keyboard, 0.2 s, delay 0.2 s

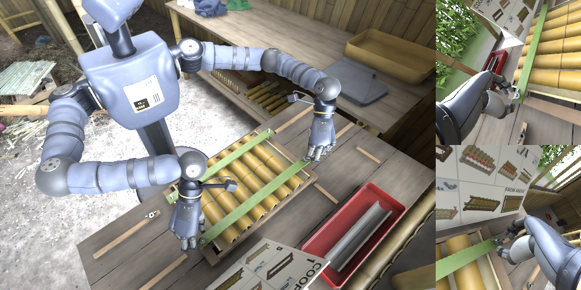R -108 658 197, 0 100 0, -26 0 -97, 30, tips 26 25 123, 23 73 126, 5 69 124, -10 40 66, -21 38 59. L 277 661 468, 0 100 0, 15 0 99, 26, tips 12 -28 124, 25 -67 125, 6 -70 125, -10 -41 66, -22 -39 59. Base. Camera 1552, -5 79 62, 100 7 0

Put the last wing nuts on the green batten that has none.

R> a51 f7 w27 q14 z6 L> d20 f10 w22 q13 z11
